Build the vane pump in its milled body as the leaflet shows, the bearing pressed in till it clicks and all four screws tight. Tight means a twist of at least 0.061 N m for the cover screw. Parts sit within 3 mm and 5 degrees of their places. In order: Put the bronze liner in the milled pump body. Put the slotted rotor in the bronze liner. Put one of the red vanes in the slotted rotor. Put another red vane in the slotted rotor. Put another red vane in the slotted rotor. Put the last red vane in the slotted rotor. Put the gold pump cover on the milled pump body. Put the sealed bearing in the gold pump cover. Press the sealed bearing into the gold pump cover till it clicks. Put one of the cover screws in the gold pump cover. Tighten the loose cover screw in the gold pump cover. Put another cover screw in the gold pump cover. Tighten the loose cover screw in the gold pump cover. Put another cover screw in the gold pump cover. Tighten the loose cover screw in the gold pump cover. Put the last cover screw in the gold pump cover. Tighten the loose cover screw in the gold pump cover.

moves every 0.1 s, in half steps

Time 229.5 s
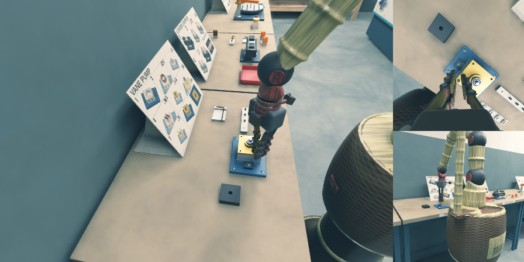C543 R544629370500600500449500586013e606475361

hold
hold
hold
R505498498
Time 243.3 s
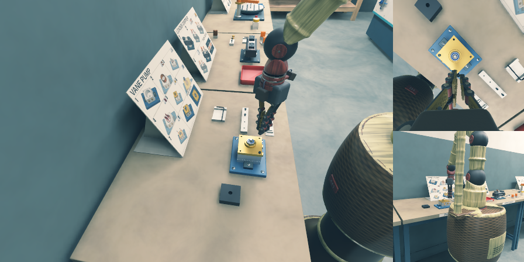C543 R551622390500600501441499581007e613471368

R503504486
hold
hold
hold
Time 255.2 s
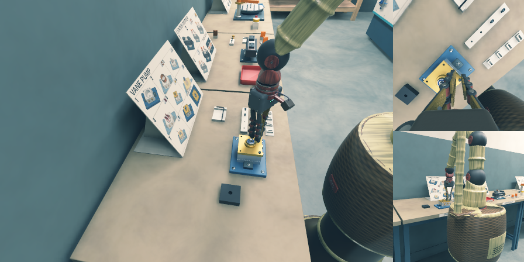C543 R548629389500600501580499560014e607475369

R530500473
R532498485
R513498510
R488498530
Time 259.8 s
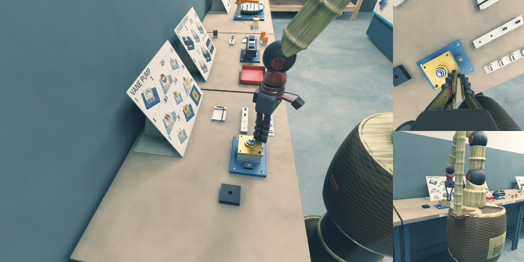C543 R551629387500600500559500581007e609474368

R501500498500564500500
R499500497500566500500
R498500499500566500500
R498500499499564502500
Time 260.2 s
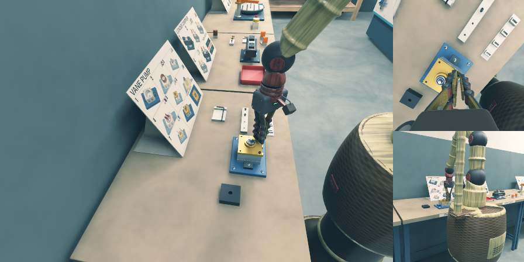C543 R551629387500600501591499541006e608474368

R500500500497554501500
R500500500498540499500
R500500500500522500500
hold
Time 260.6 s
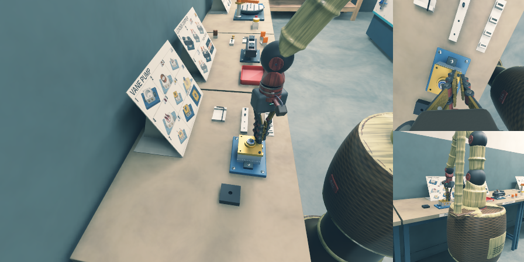C543 R550629387500600500598500519006e608474368

R502500501499504502500
hold
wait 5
R502498501500502500510
R502496501500502500507
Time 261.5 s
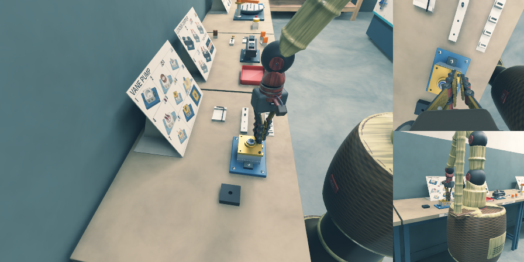C543 R550629387500600500598500518006e608474368

hold
hold
hold
hold
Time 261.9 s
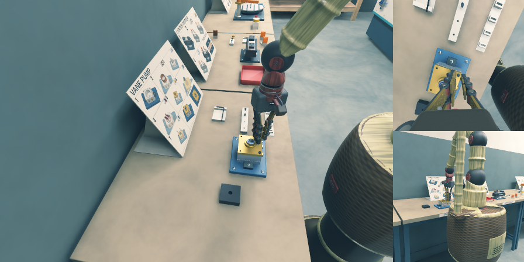C543 R550629387500600500598500517013e609474368

hold
R502488501
R504474502
R502450505
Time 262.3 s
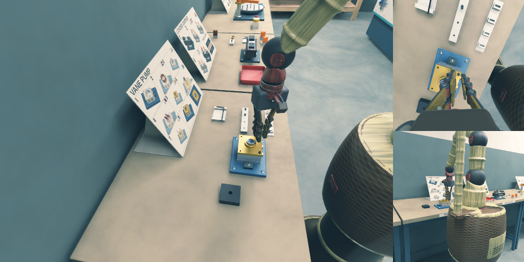C543 R550626387500600500599500517014e610473367

R503432510
R498420527500498500500
R498428549500494500500
R493458575500476500500
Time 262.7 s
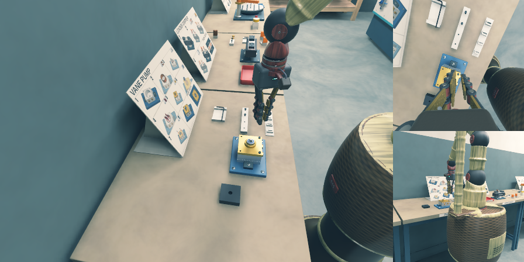C543 R550611394499600500598501521013e619468366

R492496594501456498500
R491528602501438498500
R491546602501426498500
R494556601503422499500
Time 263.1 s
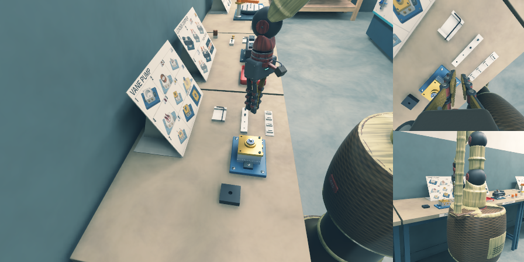C543 R547617415500600499578500563014e612472377

R494558599504422502500
R495554591504432502500
R496550580502444501500
R496546557502462501500
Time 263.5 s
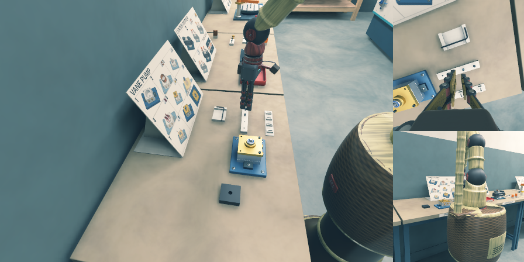C543 R546629434500600498543501590014e603481390

R498544536504480502500
R500532515504492502500
R501520503
R501508498
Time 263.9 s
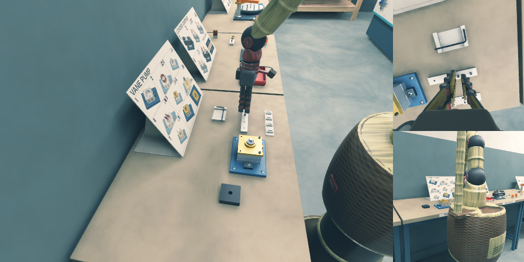C543 R545636437500600499537501593014e600486395

hold
hold
hold
hold
hold
hold
R502496496
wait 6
R501502498
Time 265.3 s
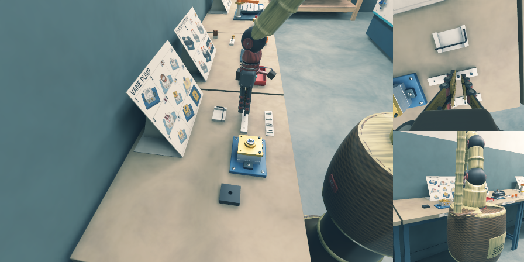C543 R545636437500600500537500593014e599486395

R501508498
R502516496
R501520498
R501516498
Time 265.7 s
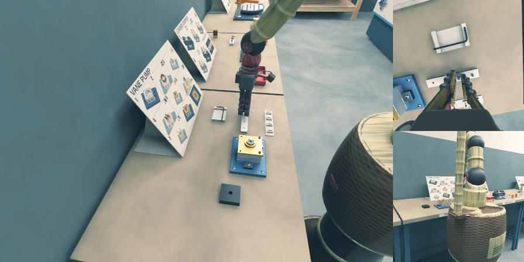C543 R545640436500600500537500593014e598489396

R501508498
hold
R503498497
R503496499500498500487
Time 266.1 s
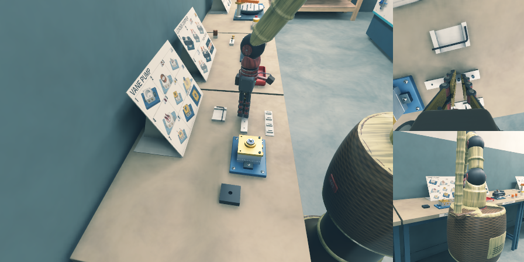C543 R545641437500600500537500593013e597489396

hold
hold
hold
hold
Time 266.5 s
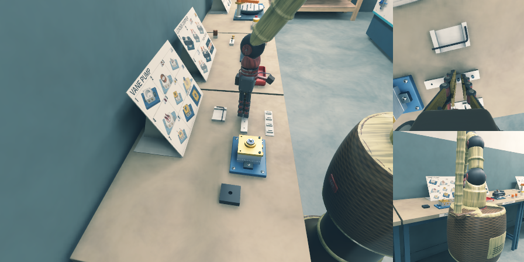C543 R545641437500600500537500593013e597489397

hold
hold
hold
hold
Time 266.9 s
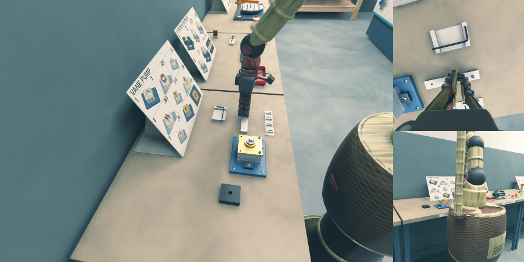C543 R545641437500600500537500593007e597489397

hold
R502488496
R502476496
R498458488
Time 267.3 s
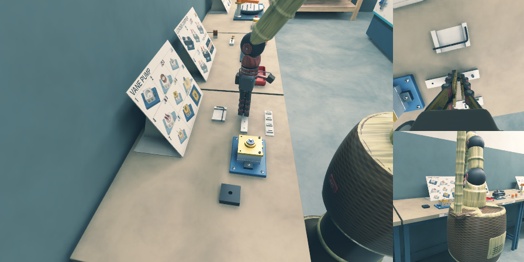C543 R545639436500600500537500593007e598488396

R495446474500494500500
R489448446500482500500
R484458418500468500500
R479464403500458500500
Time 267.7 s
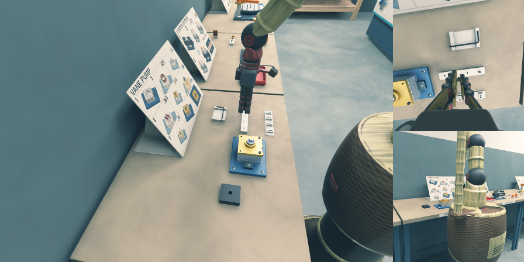C543 R543630429500600500528500596007e601482387

R479466399500450500500
R479468397498444499500
R477468396498442499500
R477466396498442499500
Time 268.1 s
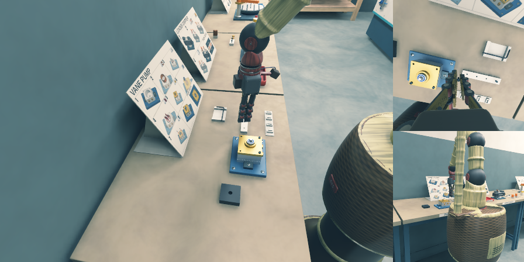C543 R538623405500600501486499599007e603477375

R477466398498442499500
R480468401498448499500
R481472404498454499500
R480482416497464501500
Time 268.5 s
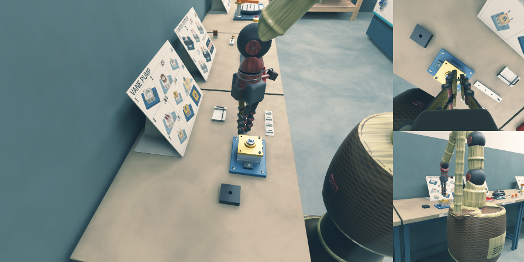C543 R533617384500600502450499587007e605473365

R483498430497474501500
R490520455496486500500
R496534477
R499532493
